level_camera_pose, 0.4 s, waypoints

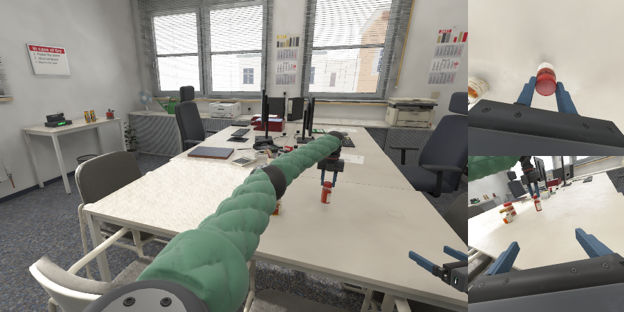R 569 487 552, -17 17 97, 98 0 17, 110. L 439 475 1003, -1 100 0, 93 1 -37, 38. Camera 609, 0 32 95, 100 1 0
R642622388483517597598500517110 L610619501499600500593501463038

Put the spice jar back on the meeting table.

L610628501500600500593500462028
